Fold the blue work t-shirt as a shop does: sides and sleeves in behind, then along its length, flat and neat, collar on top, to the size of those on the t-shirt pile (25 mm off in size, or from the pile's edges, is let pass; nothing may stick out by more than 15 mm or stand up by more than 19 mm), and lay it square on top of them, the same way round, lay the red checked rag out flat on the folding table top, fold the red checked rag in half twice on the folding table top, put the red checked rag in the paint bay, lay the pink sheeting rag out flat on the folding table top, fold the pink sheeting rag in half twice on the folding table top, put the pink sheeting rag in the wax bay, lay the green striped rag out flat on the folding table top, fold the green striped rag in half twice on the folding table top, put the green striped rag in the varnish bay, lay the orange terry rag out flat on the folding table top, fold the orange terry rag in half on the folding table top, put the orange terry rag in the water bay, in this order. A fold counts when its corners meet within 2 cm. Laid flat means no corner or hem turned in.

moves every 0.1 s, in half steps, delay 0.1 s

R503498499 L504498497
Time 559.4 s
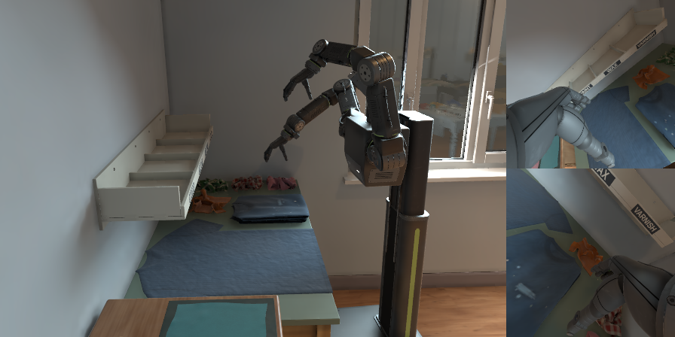C518 R526660778500600500400500490081t513490603i518589604m503589605r489590602l476588586e612581801 L543570689500600500600500509081t513510603i518411604m503410605r489410602l476412586e601538623

B500499502
B501498509
B503496518
L501500498 B504494527
R499500497 B505492535
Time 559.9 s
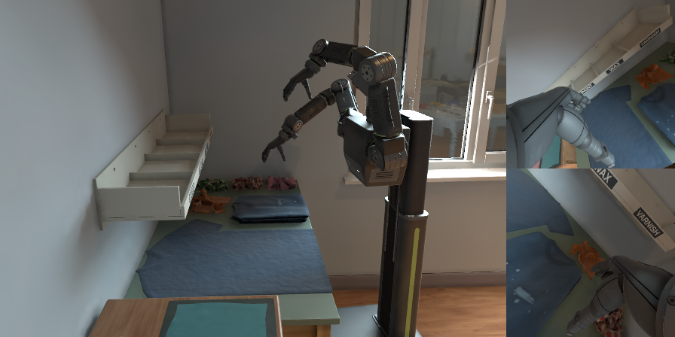C518 R519660773501600500401500484081t513490603i518589604m503589605r489590602l476588586e605581802 L541570685500600500599500515081t513510603i518411604m503410605r489410602l476412586e602538623

B507490543
B509489551
B509487559
B510486565
B511485570
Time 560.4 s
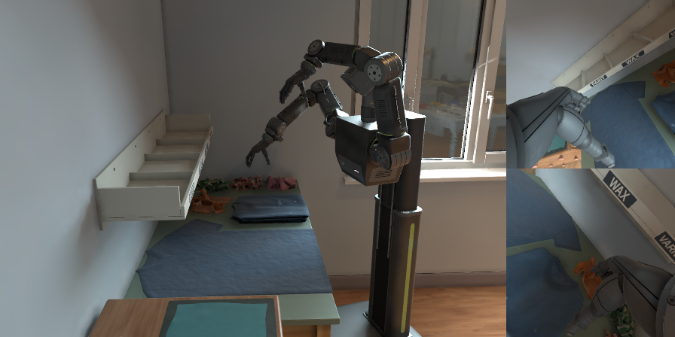C518 R497660754501600500407501464081t513490603i518589604m503589605r489590602l476588586e576581800 L536570672501600500594500535081t513510603i518411604m503410605r489410602l476412586e609538625

B512484575
B513483579
B513482581
B514482583
B514482584
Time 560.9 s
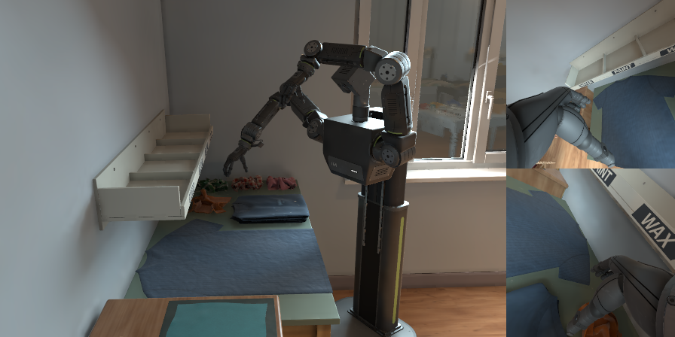C518 R475660724501600500419501441081t513490603i518589604m503589605r489590602l476588586e536581787 L534570655501600500581500559081t513510603i518411604m503410605r489410602l476412586e618538629

B514482584
B513482583
B513482581
B512483577
B512484573
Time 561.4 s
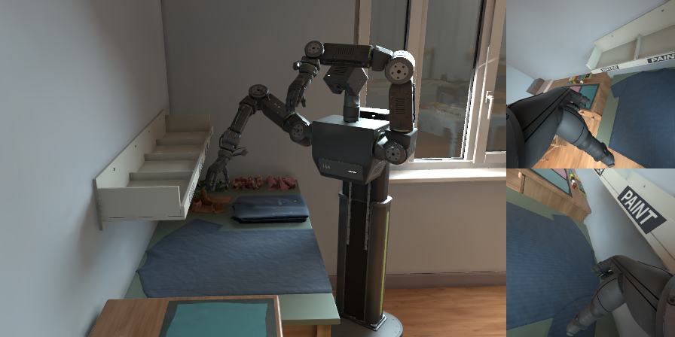C518 R460660680501600500443501418081t513490603i518589604m503589605r489590602l476588586e500581763 L538570635501600500557499582081t513510603i518411604m503410605r489410602l476412586e625538635

B511485568
B510486563
B509488556
B508489549
B506491541
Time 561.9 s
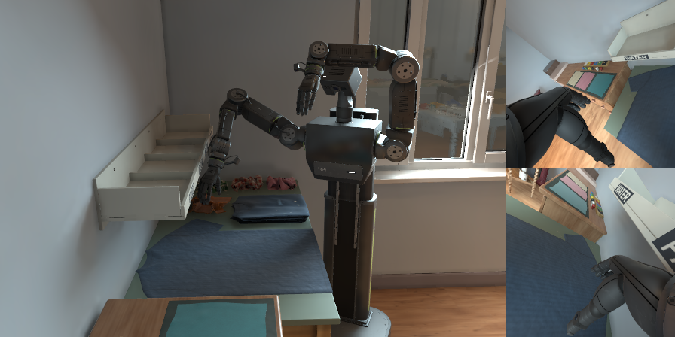C518 R458660650501600501462501408081t513490603i518589604m503589605r489590602l476588586e479581738 L544570622500600500539499592081t513510603i518411604m503410605r489410602l476412586e629538642

B505493533
B504495524
B502496515
hold
hold
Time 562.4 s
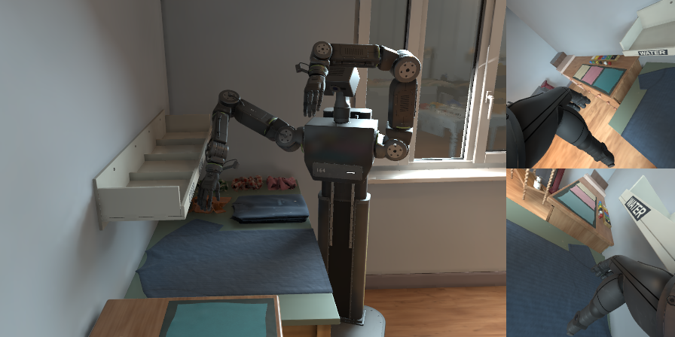C518 R459660641501600501467501405081t513490603i518589604m503589605r489590602l476588586e473581728 L547570619500600500533499594081t513510603i518411604m503410605r489410602l476412586e630538644

hold
hold
hold
hold
hold
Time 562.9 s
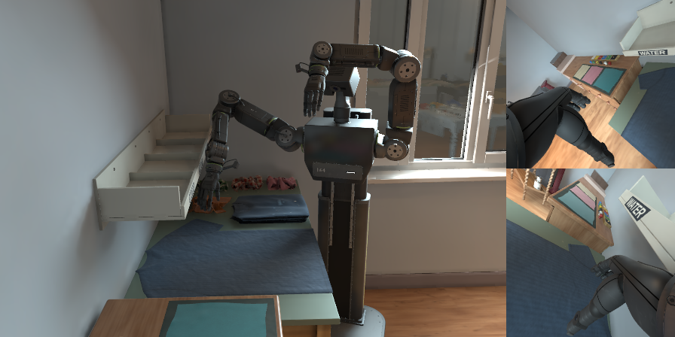C518 R459660641501600500467501405081t513490603i518589604m503589605r489590602l476588586e473581728 L547570619501600500533499594081t513510603i518411604m503410605r489410602l476412586e630538644

hold
hold
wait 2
R502496501 L504496502
R502484501e500486500 L504486502e497486501
R504468502e500470500 L504470502e497470501
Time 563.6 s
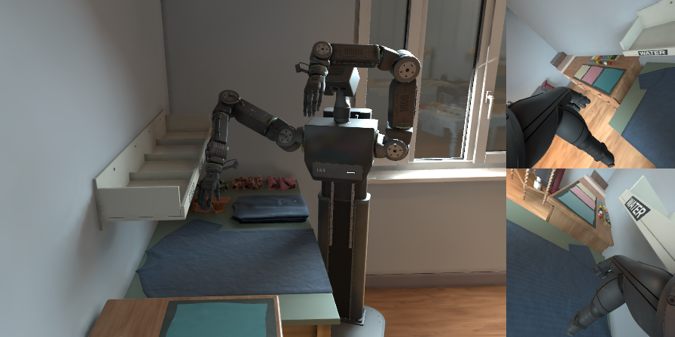C518 R459660641501600500467501405081t513490603i518589604m503589605r489590602l476588586e473581728 L547570619500600500533500594081t513510603i518411604m503410605r489410602l476412586e630538644

R504450502e500454500 L504452502e497454501
R504436502e504442502 L504436502e496448500
R502434501e504440502 L504434502e496446500
R502438501e502442501 L504438502e496446500
R497438501e502442501 L501444503e498446499
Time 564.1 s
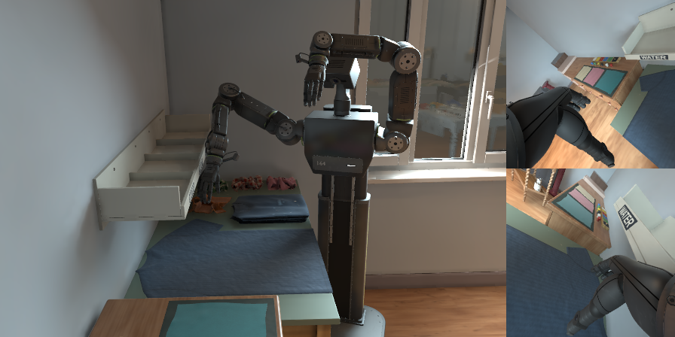C518 R460650641500600501467501405081t513490603i518589604m503590605r489590602l477588586e473570729 L547559619500600500533500594081t513510603i518411604m503410605r489410602l476412586e630527644

R496442500e500444500 L498446504e497446501
R495444502e500446500 L498448504e500446500
R496442500l496502499e500446500 L499446502e502446501
R496444500l495503499e500446500 L501446503e501446498
R496446500l494503498e498446499 L502448501e501446498
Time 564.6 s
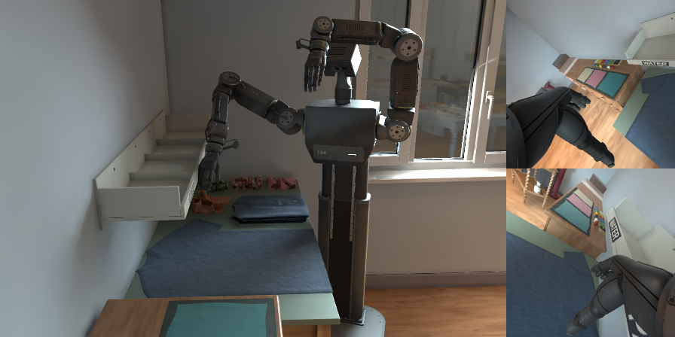C518 R460638641500600501468501405081t513490603i518589604m503590605r490590602l481585587e473559729 L547548619500600500533500594081t513510603i518411604m503410605r489410602l476412586e630516644

R496452503l493504498e496450498 L501456503e503446499
R495468502l492505498e496464498 L501470503e503458499
Rl491506497e496482498
hold
R495496502l491505497
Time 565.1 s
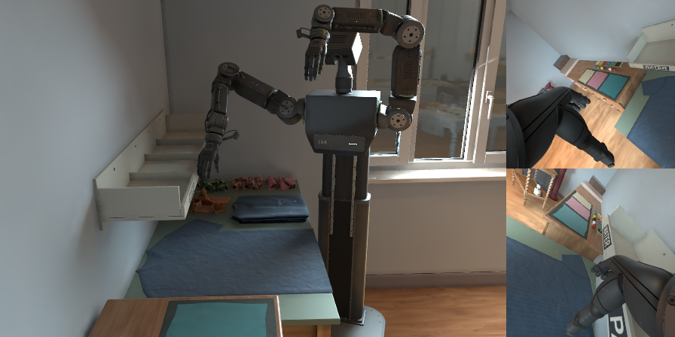C518 R460631641500600501468501405081t513490603i518589604m503590605r490590602l480586587e473552728 L547541619500600500533500594081t513510603i518411604m503410605r489410602l476412586e630509644

Rl490505497
hold
Rl489506496
R496496503t500503501i500497501m500497500r500496500l493498501
R505498503t500508501i500491501m500491500r500491500l496492504
R516502503t500511501i500488501m500488500r500488500l497488505
R536514504t500512500i500488500m500488500r500488500
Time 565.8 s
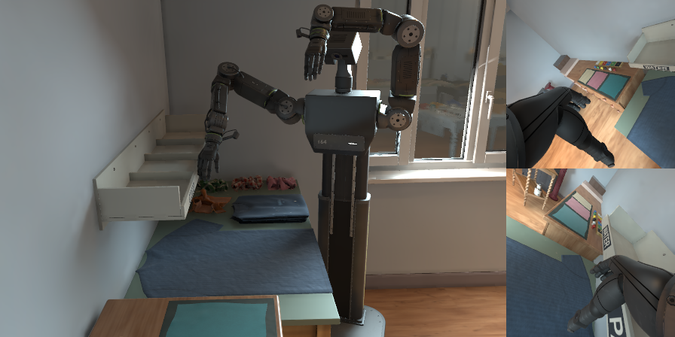C518 R461632641500600501468501405068t513499605i518578606m503580605r490580602l477575592e473552729 L546541619501600500533499594081t513510603i518411604m503410605r489410602l476412586e630509644

R551524504500504500500t500511500i500490500m500488500r500488500l500495501
R548544516500508500500t500504500i500498500m500498500r500494500l500501499
R536564532500514500500t501517499i500491499m500494499r500495500l500501499
R520576547500520500500t500502500i500500499m500499500l499501499
R512580559500524500500t500514499i500493500m500495500l499501499
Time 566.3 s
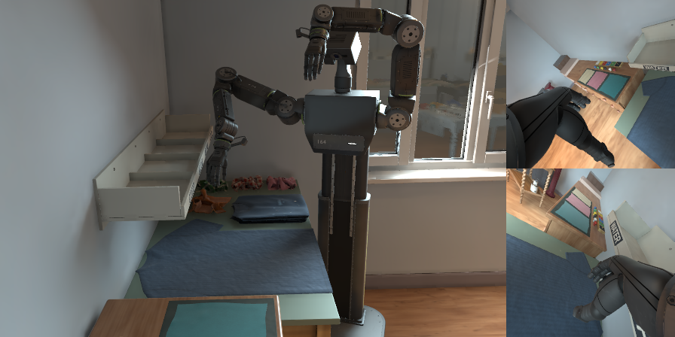C518 R468641645500600501461501408044t513513604i518568605m503571605r490570602l478570593e471559731 L547541619500600500533499594081t513510603i518411604m503410605r489410602l476412586e630509644

R511576567500526500500t499496500i500501500m500499500l499502499
R511574571499528502500m500499500l499503498
R512570574499528502500i500502500
R514570575499528502500
R511566576500528500500
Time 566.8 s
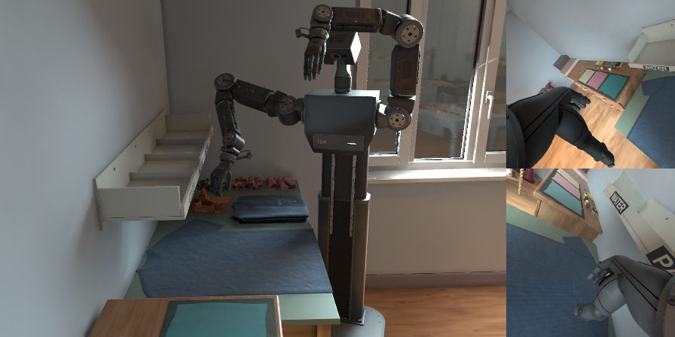C518 R469657659500600500444500417047t512510604i518569605m503570605r490570602l478569593e472565736 L547541619500600500533499594081t513510603i518411604m503410605r489410602l476412586e630509644

R507564579500528500500
R502560580500528500500
R500556584502528501500
R501554587502526501500
R502554589502526501500
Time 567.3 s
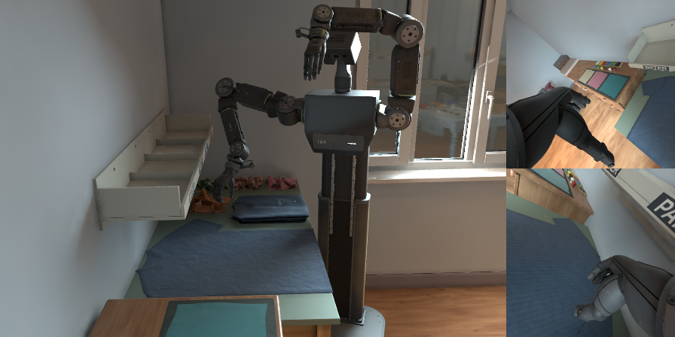C518 R469671678500600499427500431048t512510604i518570605m503570605r490570602l478569593e474569740 L547541619500600500533499594081t513510603i518411604m503410605r489410602l476412586e630509644

R502552591500526500500
R503550594501526498500
R500546595501526498500
R500544595503526499500e499506502
R497542596502526501500e487506485
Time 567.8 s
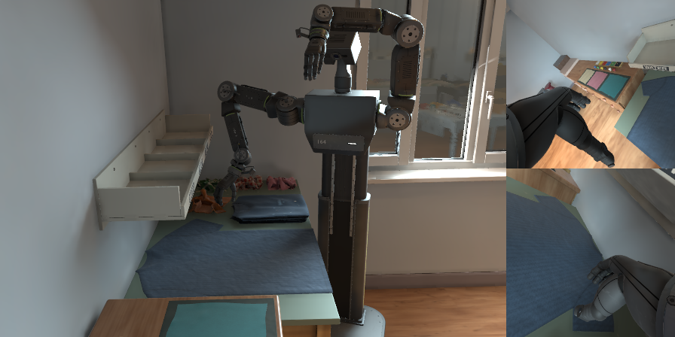C518 R469681697500600499416500446048t512510604i518570605m503570605r490570602l478569593e476572743 L547541619500600500533500594081t513510603i518411604m503410605r489410602l476412586e630509644

R496540593502524501500e484510482
R495534586500522500500e491510491 L503500499
R496526575500518500500
R497518558502514501500
R500512542502510501500
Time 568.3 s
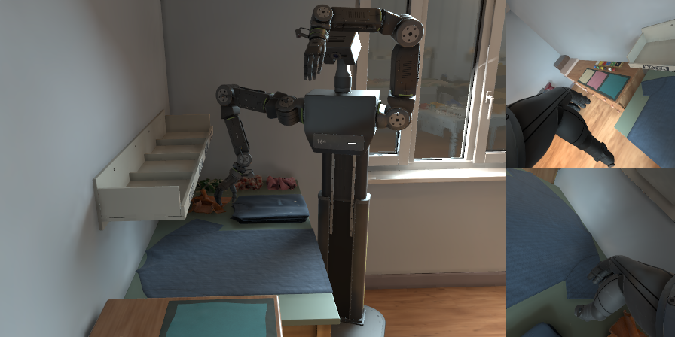C518 R467687712500600499410500457048t512510604i518570605m503570605r490570602l478569593e474574742 L547541619500600500533500594081t513510603i518411604m503410605r489410602l476412586e630508644

R501506522
hold
R501498503
R502498501
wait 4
R504498500
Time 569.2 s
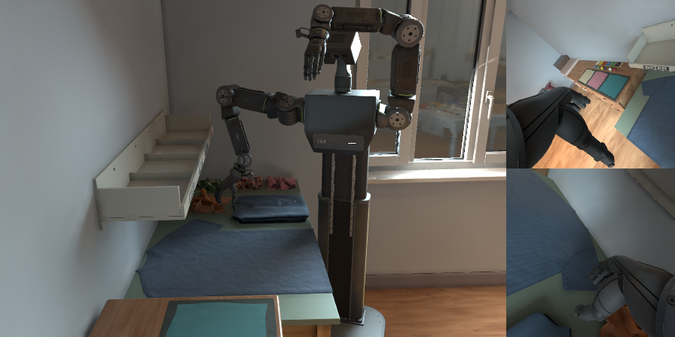C518 R467688715500600500409500460048t512510604i518570605m503570605r490570602l478569593e474574742 L547541619500600500533500594081t513510603i518411604m503410605r489410602l476412586e630508644

hold
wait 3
R501498498
R499498493500498500500
R495498482502494501500e492498489
R493500468501488503500e483502479
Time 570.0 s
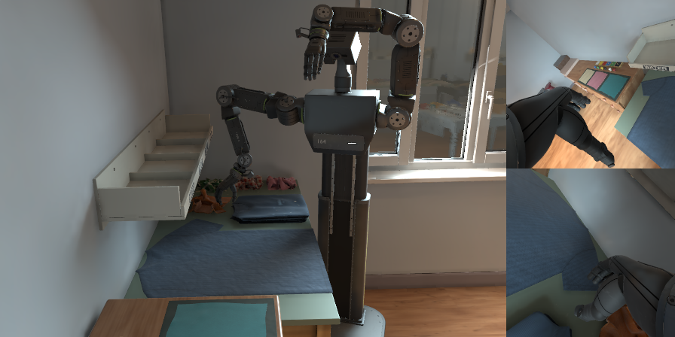C518 R467688714500600500409500458048t512510604i518570605m503570605r490570602l478569593e474574742 L547541619500600500533500594081t513510603i518411604m503410605r489410602l476412586e630509644

R492500450503480504500e476506467
R494504433503474504500e472514460
R500506416503470504500e467518452
R507510400501466503500e464526444
R522516387499462502500e464536439
